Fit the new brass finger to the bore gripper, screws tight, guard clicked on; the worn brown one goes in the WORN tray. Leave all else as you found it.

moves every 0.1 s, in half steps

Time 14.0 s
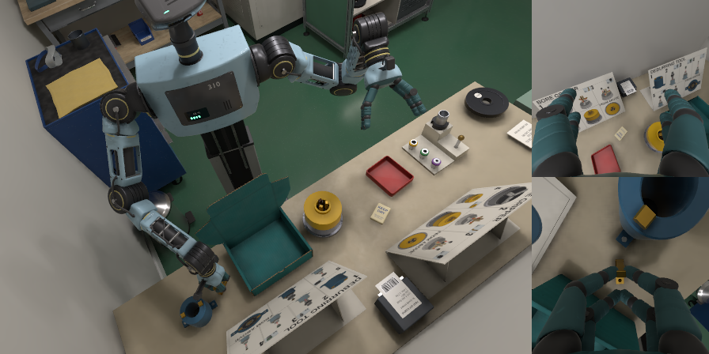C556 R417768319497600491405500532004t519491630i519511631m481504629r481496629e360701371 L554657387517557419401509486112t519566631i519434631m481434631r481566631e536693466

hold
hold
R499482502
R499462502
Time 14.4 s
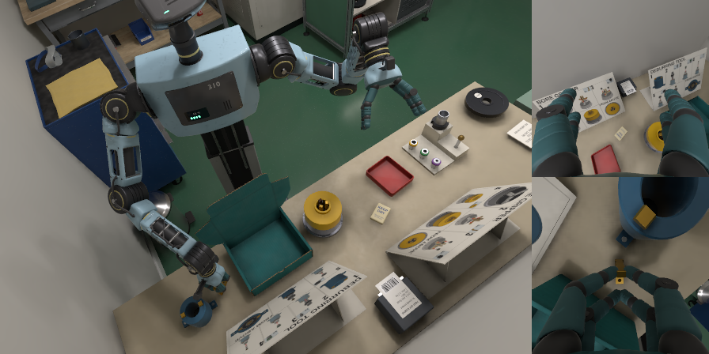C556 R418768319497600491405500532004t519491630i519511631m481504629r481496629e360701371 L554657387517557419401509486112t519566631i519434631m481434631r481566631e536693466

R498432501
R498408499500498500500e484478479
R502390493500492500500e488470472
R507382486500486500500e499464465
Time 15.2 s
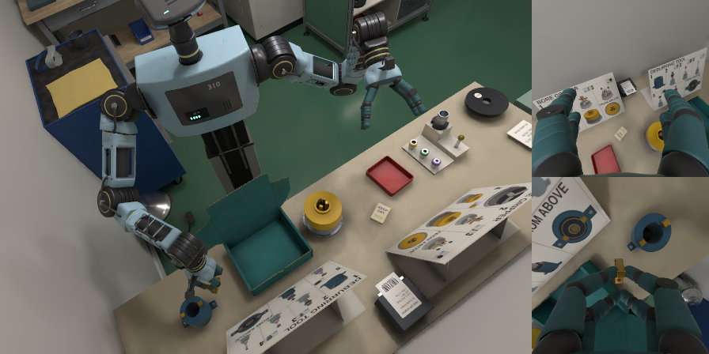C556 R421734312499600491400500510004t519491630i519511631m481504629r481496629e360691362 L554657387517557419401509486112t519566631i519434631m481434631r481566631e536693466

R532412450500450500500
R524428460499460498500
R512456476499474498500t500533476i500452451
R504478491
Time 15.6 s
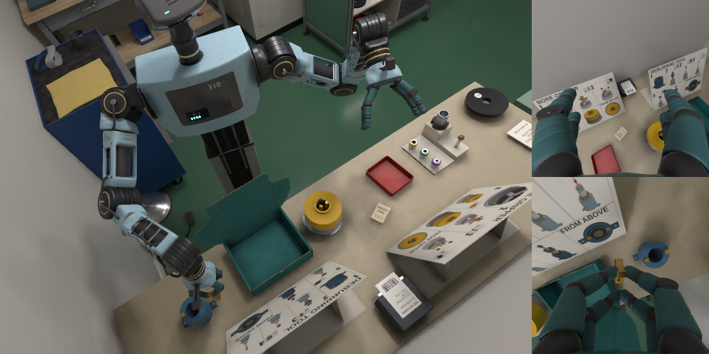C556 R427721304502600491401500484004t519491630i519511631m481504629r481496629e367683356 L554657387517557419401509486112t519566631i519434631m481434631r481566631e536693466

hold
hold
hold
R498498501
B497505500
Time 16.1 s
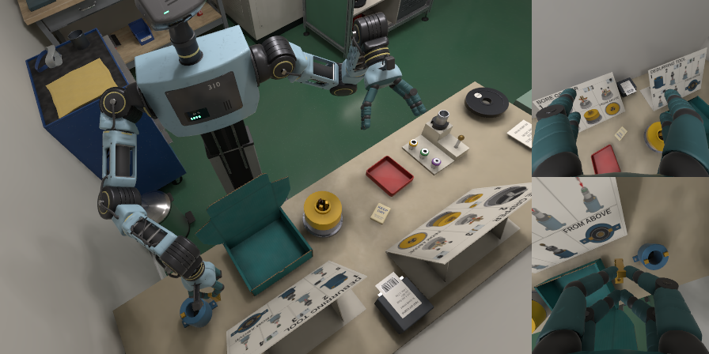C556 R427721304502600491402500482004t519491630i519511631m481504629r481496629e367682356 L554657387517557419401509486112t519566631i519434631m481434631r481566631e536693466

B491515500
B484527500
B479537500
B474545500
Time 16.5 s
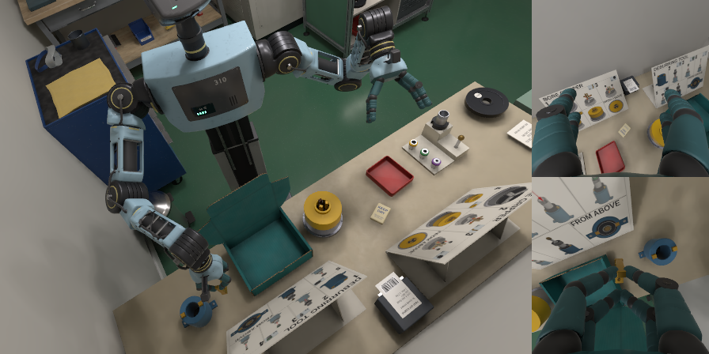C556 R433721311502600491402501482004t519491630i519511631m481504629r481496629e375682364 L560657394517557420401510486112t519566631i519434631m481434631r481566631e543694474

Ri500451450 B470552500
B467556500
B465558499
B465558499
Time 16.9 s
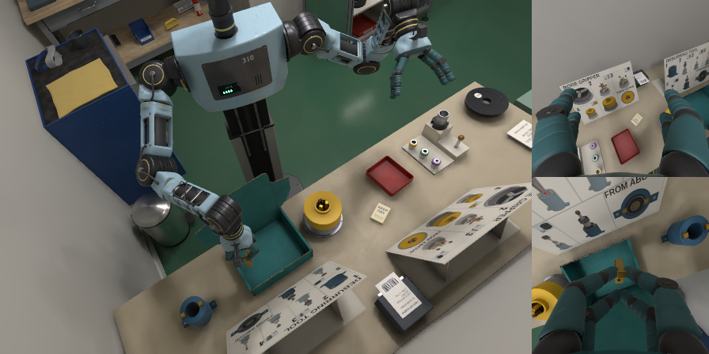C556 R452721330502600491402500482004t519491630i519511631m481504629r481496629e392682383 L579657414517557419401509486112t519566631i519434631m481434631r481566631e561693493

B467557500
B470552500
B474545500
B478537500
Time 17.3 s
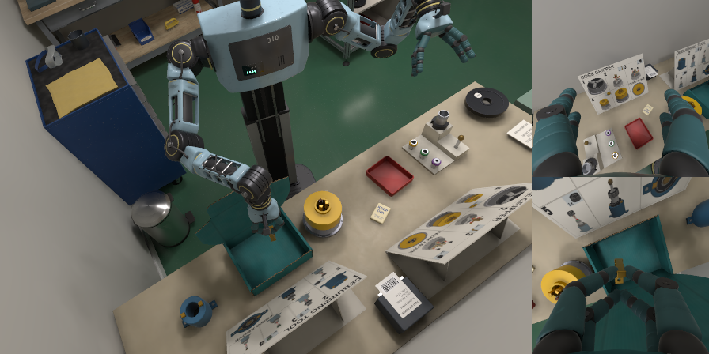C556 R470720349502600491402500482004t519491630i519511631m481504629r481496629e410682401 L597657433517557419401509486112t519566631i519434631m481434631r481566631e578693511

B484527500
B491516500
hold
hold
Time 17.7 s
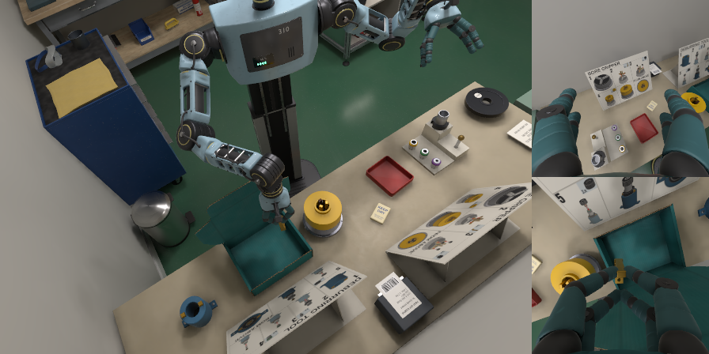C556 R476720356502600491402500482004t519491630i519511631m481504629r481496629e416682407 L603657439517557419401509486112t519566631i519434631m481434631r481566631e585693518

hold
hold
hold
R527496524500490500500
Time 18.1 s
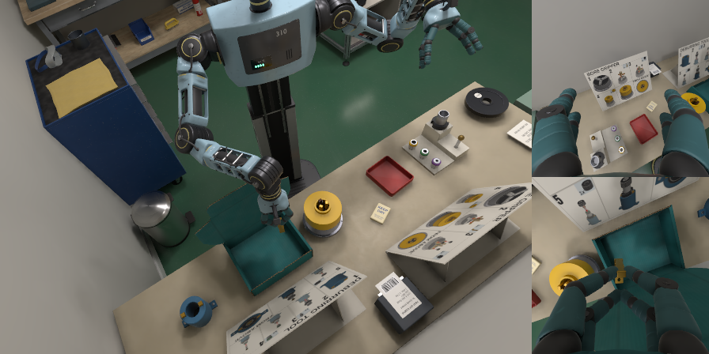C556 R475721354502600491402500482004t519491630i519511631m481504629r481496629e416682407 L602657438517557419401509486112t519566631i519434631m481434631r481566631e584693517

R553500535500478500500
R582502550500466500500
R595502559498460501500
R603502567498456499500
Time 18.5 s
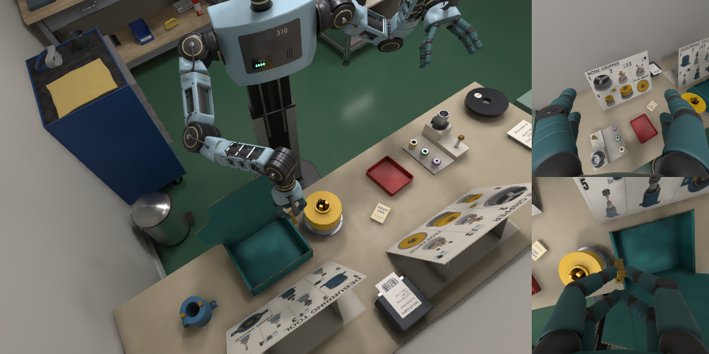C556 R487721362503600491406500466004t519491630i519511631m481504629r481496629e423683407 L602657438517557419401509486112t519566631i519434631m481434631r481566631e584693517

R605502573499456498500
R599506581499460498500e560498509
R589508590500464500500t500533477i500452449
R574512598500472500500
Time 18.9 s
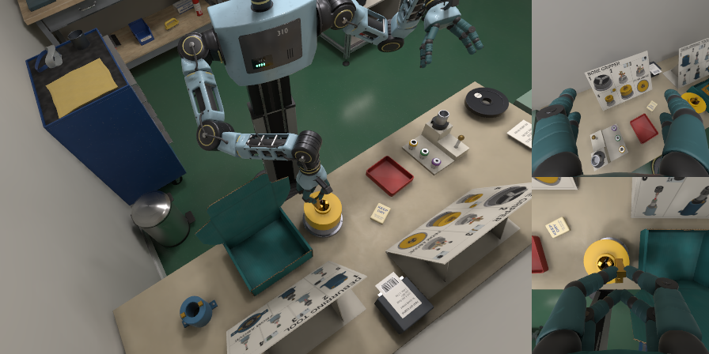C556 R505722375505600492417499444004t519491630i519511631m481504629r481496629e433683409 L603657439517557419401509486112t519566631i519434631m481434631r481566631e584693517

R562516607499478498500
R548520616499486498500
R537524621
R528532619
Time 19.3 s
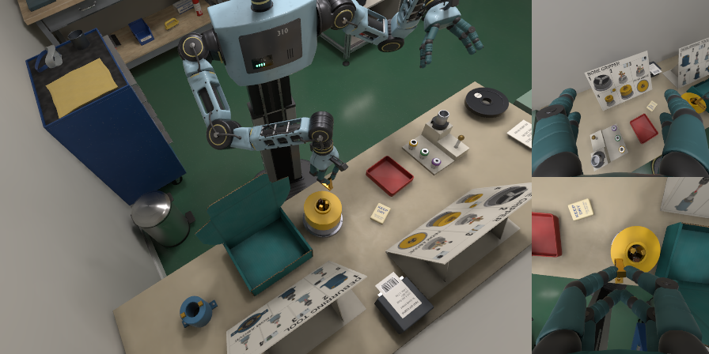C556 R515726394506599491423499436004t519491630i519511631m481504629r481496629e438688413 L603657438517557419401509486112t519566631i519434631m481434631r481566631e585693517

R522542612502498499500
R515560595e511534532 L496498501
R512578575e504532530
R505594548
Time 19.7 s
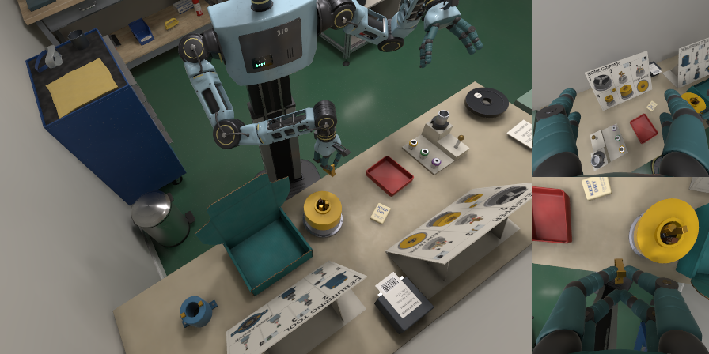C556 R519736411506599492424499435004t519491630i519511631m481504629r481496629e440694419 L603657439517557419401509486112t519566631i519434631m481434631r481566631e585693517

R501600527
R498602509
R497602503i500451448
R496594501
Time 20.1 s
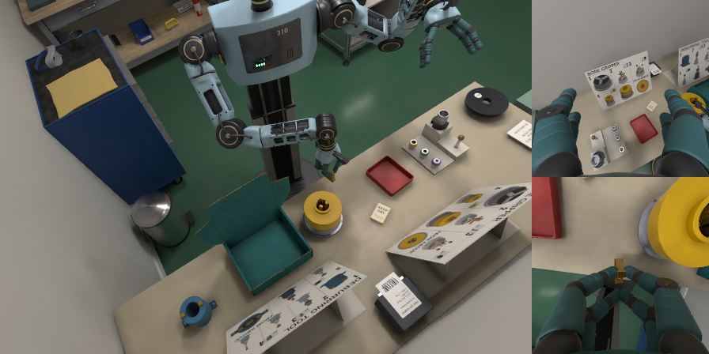C556 R520754414506600493424500435004t519491630i519511631m481504629r481496629e440699424 L602657438517557419401509486112t519566631i519434631m481434631r481566631e585693517

R496584501
R496564499e503508512
R496548499
R496526499
